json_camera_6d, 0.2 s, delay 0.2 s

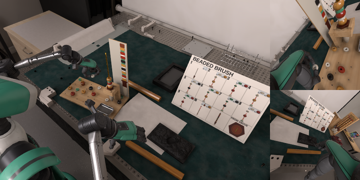R -33 189 755, 1 70 72, 90 -32 30, 96, tips 15 -12 123, 21 106 124, 4 106 125, -13 107 122, -28 104 102. L -252 -81 1201, 1 69 72, -92 30 -27, 8, tips 18 -30 106, 18 -62 108, 7 -44 65, -10 -41 58, -21 -41 52. Base. Camera 1706, -1 -70 -72
{"right": {"position": [-0.033, 0.189, 0.755], "rotation": [-0.437, -0.642, 0.630, 0.899, -0.320, 0.298], "gripper": 0.096, "thumb": [0.015, -0.012, 0.123], "index": [0.021, 0.106, 0.124], "middle": [0.004, 0.106, 0.125], "ring": [-0.013, 0.107, 0.122], "little": [-0.028, 0.104, 0.102]}, "left": {"position": [-0.252, -0.081, 1.201], "rotation": [0.401, 0.660, -0.636, -0.916, 0.295, -0.271], "gripper": 0.008, "thumb": [0.018, -0.030, 0.106], "index": [0.018, -0.062, 0.108], "middle": [0.007, -0.044, 0.065], "ring": [-0.010, -0.041, 0.058], "little": [-0.021, -0.041, 0.052]}, "base": [0.000, 0.000, 0.000]}

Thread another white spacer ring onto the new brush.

{"right": {"position": [-0.033, 0.189, 0.754], "rotation": [-0.437, -0.643, 0.629, 0.899, -0.320, 0.298], "gripper": 0.096, "thumb": [0.015, -0.012, 0.123], "index": [0.021, 0.106, 0.124], "middle": [0.004, 0.106, 0.125], "ring": [-0.013, 0.107, 0.122], "little": [-0.028, 0.104, 0.102]}, "left": {"position": [-0.239, -0.116, 1.113], "rotation": [0.484, 0.625, -0.612, -0.875, 0.353, -0.331], "gripper": 0.000, "thumb": [0.017, -0.032, 0.105], "index": [0.019, -0.057, 0.106], "middle": [0.007, -0.045, 0.065], "ring": [-0.010, -0.041, 0.058], "little": [-0.021, -0.041, 0.052]}, "base": [0.000, 0.000, 0.000]}
